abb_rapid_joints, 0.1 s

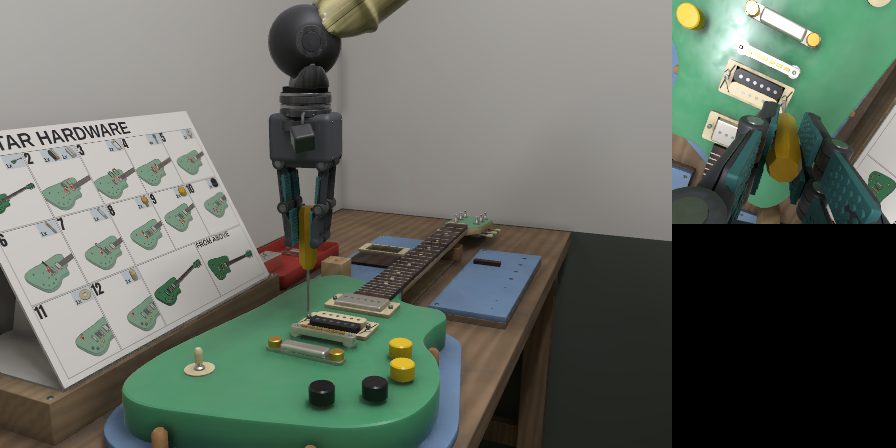R joints 140 19 24 99 -38 -54 120, 769 -182 172, 0 0 -100, 100 3 0, 20. Torso joints 633. Base. Camera 469 568 379, 32 -92 -24, -94 -33 0
MoveAbsJ [139.6,19.3,24.1,98.9,-37.9,-53.7,120.4], vmax, fine, tool0;
g_MoveTo 20.0;
Set_torso [633.4];
Set_base [0.0,0.0,0.0];

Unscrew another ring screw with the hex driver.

MoveAbsJ [139.4,19.1,24.0,98.9,-37.9,-53.3,120.4], vmax, fine, tool0;
g_MoveTo 0.0;
